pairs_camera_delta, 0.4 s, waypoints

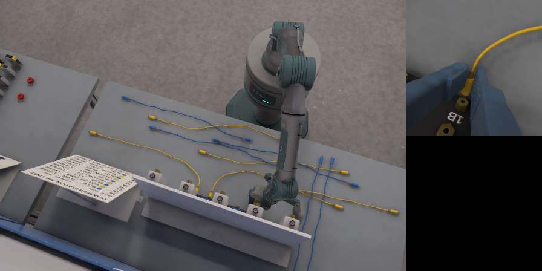R 208 266 1396, -23 37 90, 91 40 7, 10. Base. Camera 1437, -5 -37 -93

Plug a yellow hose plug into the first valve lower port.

position x=-2 y=+11 z=-4 grip=-5 | base forward=+0 left=+0 turn_left=+0.0
